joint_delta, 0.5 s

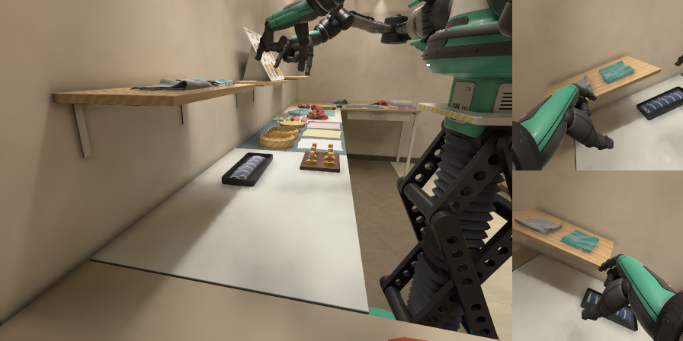R joints 78 90 -74 139 57 -50 73, 428 -220 421, 24 33 -91, 97 -11 22, 60, tips 15 -4 124, 15 98 125, 6 43 74, -10 40 66, -21 39 60. L joints 62 54 -56 128 50 -65 66, 455 53 433, 15 -41 -90, -96 16 -23, 60, tips 15 4 124, 15 -99 126, 7 -44 74, -10 -40 66, -21 -39 60. Torso joints 430. Base. Camera 426 741 406, 12 -94 -33, -99 -12 0

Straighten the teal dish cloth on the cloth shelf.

R478487489505489445505512t500492498i500507498m500500500l500500500 L488546508525539477497511t500509498i500493498m500500500r500500500l501500499 B500500500
